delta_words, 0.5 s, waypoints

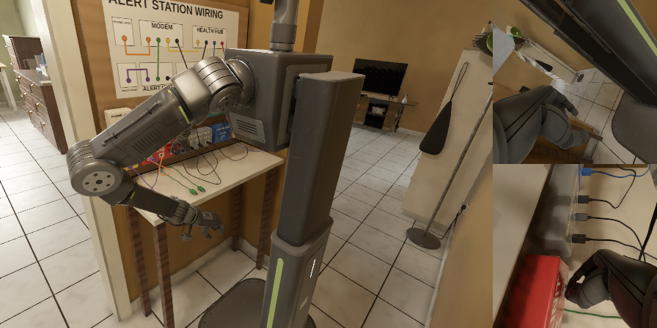R -290 476 1054, -70 70 14, 68 58 45, 4, tips 12 28 104, 13 50 106, 6 38 52, -8 36 47, -18 35 43. L -66 631 704, 13 96 24, -91 22 -36, 17, tips 12 -19 104, 13 -60 105, 5 -37 62, -8 -33 56, -18 -33 50. Base. Camera 1386, 3 44 90, 100 -7 0

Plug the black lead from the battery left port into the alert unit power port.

R right 1 down 1 near 3 tipaway 1 ccw 1 tipleft 1 open 4t500497500i500503500r499500500l500500500 L left 1 tipaway 0 open 1t500500500i500501500m500500500r500500500l500500500 B500500500
